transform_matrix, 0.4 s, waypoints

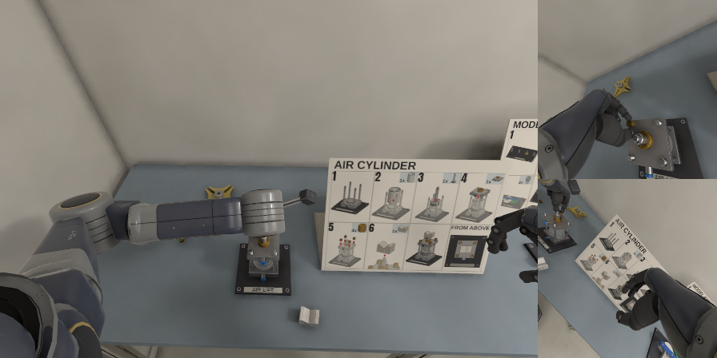R 403 -293 290, 0 0 -100, 87 50 0, 34, tips 15 22 125, 23 71 125, 6 71 125, -10 41 66, -21 39 60. L 455 154 129, 1 0 -100, -79 -62 0, 4, tips 15 -33 124, 16 -59 125, 6 -43 74, -10 -41 66, -22 -39 59. Base. Head 15 45. Camera 112 20 668, 68 18 -71, 26 -97 0
right matrix: -0.499 0.867 -0.005 0.403 0.867 0.499 0.000 -0.293 0.003 -0.004 -1.000 0.290; gripper: 0.034; thumb: 0.015 0.022 0.125; index: 0.023 0.071 0.125; middle: 0.006 0.071 0.125; ring: -0.010 0.041 0.066; little: -0.021 0.039 0.060
left matrix: 0.617 -0.787 0.006 0.455 -0.787 -0.617 0.000 0.154 0.004 -0.005 -1.000 0.129; gripper: 0.004; thumb: 0.015 -0.033 0.124; index: 0.016 -0.059 0.125; middle: 0.006 -0.043 0.074; ring: -0.010 -0.041 0.066; little: -0.022 -0.039 0.059
base: 0.000 0.000 0.000
head: 0.263 0.787

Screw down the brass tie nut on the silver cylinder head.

right matrix: -0.499 0.866 -0.005 0.402 0.867 0.499 -0.001 -0.293 0.002 -0.004 -1.000 0.290; ring: -0.010 0.041 0.065
left matrix: 0.356 -0.935 0.004 0.456 -0.935 -0.356 -0.001 0.154 0.002 -0.003 -1.000 0.130; gripper: 0.000; thumb: 0.018 -0.058 0.114; index: 0.021 -0.033 0.113; middle: 0.006 -0.043 0.071; ring: -0.010 -0.041 0.063; little: -0.021 -0.039 0.057
head: 0.263 0.784
